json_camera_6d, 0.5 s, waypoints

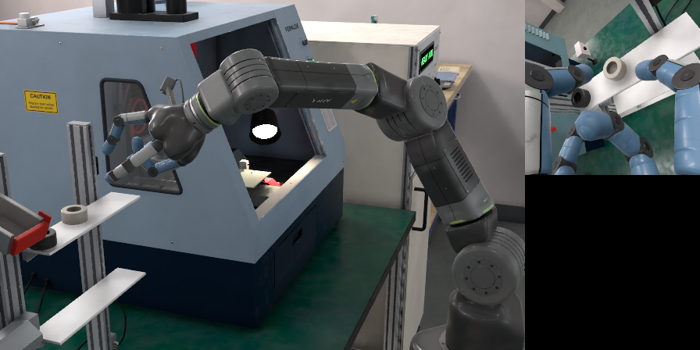R -220 -12 1158, -79 50 35, 57 81 15, 1, tips 0 -37 147, 41 0 147, 0 -21 94, -41 0 147. Camera 849, -1 -95 -32
{"arm": {"position": [-0.220, -0.012, 1.158], "rotation": [0.209, -0.314, 0.926, 0.571, 0.808, 0.146], "gripper": 0.001, "thumb": [0.000, -0.037, 0.147], "index": [0.041, 0.000, 0.147], "middle": [0.000, -0.021, 0.094], "ring": [-0.041, 0.000, 0.147]}}

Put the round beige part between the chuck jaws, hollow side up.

{"arm": {"position": [-0.275, 0.040, 1.178], "rotation": [0.217, -0.308, 0.926, 0.564, 0.814, 0.138], "gripper": 0.000, "thumb": [0.000, -0.038, 0.146], "index": [0.041, 0.000, 0.147], "middle": [0.000, -0.021, 0.094], "ring": [-0.041, 0.000, 0.147]}}
